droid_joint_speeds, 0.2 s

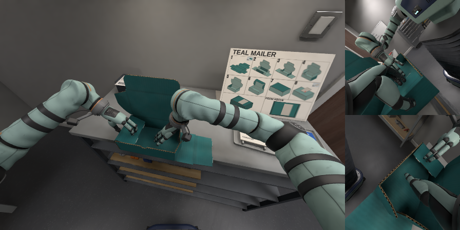R joints 82 36 -55 106 109 -108 42, 453 -10 864, -9 -34 -94, 26 90 -35, 25, tips 47 87 62, 23 121 81, 3 129 86. L joints 58 62 -29 101 145 -98 -28, 479 180 899, -4 -17 -99, 20 97 -17, 42, tips 12 -10 104, 18 -64 106, 3 -65 106. Torso joints 156. Base. Head 0 31. Camera 208 1 1270, 70 0 -71, 0 -100 0

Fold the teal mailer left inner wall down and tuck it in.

[0.00, 0.00, 0.00, 0.00, 0.00, 0.00, 0.00, 0.87, 0.000, 0.000, 0.000, 0.000, 0.000, 0.000, 0.000, 0.000, 0.000, 0.18, 0.04, -0.21, 0.10, -0.25, -0.09, 0.24, 0.72, 0.002, -0.031, 0.000, 0.000, 0.011, -0.002, 0.000, 0.002, -0.005, 0.000, 0.000, 0.000, 0.00, 0.00, 0.00]
